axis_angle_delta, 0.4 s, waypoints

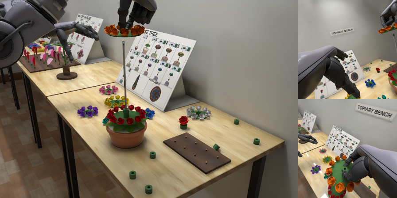R 488 -157 355, -17 34 -93, 93 38 -3, 3, tips 15 33 124, 21 58 126, 5 45 63, -12 43 55, -28 40 51. L 462 115 257, 45 -49 -75, -82 11 -56, 96, tips 15 12 123, 26 -105 124, 5 -106 125, -16 -106 122, -40 -102 103. Base. Camera 116 -821 468, 51 77 -39, 83 -56 0

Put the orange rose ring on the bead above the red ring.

right position: -0.1 0.2 -0.9; rotation: -0.29 0.75 0.60 0.1; gripper: 0.0; thumb: 0.2 1.1 -0.3; index: -0.1 -1.0 -0.5; middle: 0.0 0.0 0.0; ring: 0.0 -0.1 0.1; little: 0.0 0.0 0.0
left position: 0.0 0.0 0.0; rotation: -0.89 0.05 -0.45 0.1; thumb: 0.0 0.0 0.0; index: 0.0 0.0 0.0; middle: 0.0 0.0 0.0
base: 0.0 0.0 0.0
